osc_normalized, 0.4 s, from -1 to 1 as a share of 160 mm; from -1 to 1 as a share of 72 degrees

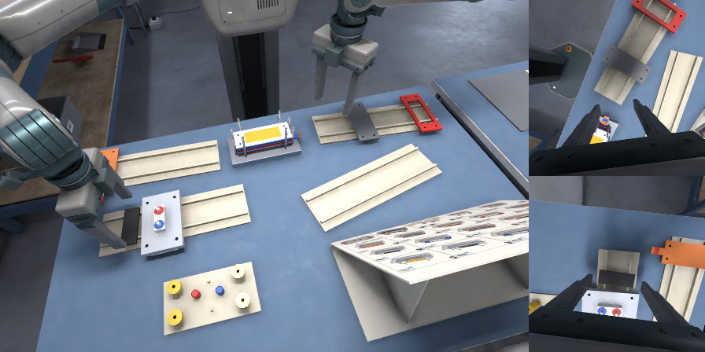R 615 -402 59, 0 0 -100, -100 4 0, 112. L 443 137 125, 0 -1 -100, 82 57 0, 76. Base. Camera 954 -119 603, -56 7 -82, 20 98 -5

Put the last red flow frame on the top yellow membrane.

[0.000, 0.000, 0.000, 0.000, 0.000, 0.000, -0.76, 0.003, 0.554, -0.107, 0.000, 0.004, 0.224, -0.18, 0.000, 0.000, 0.000]
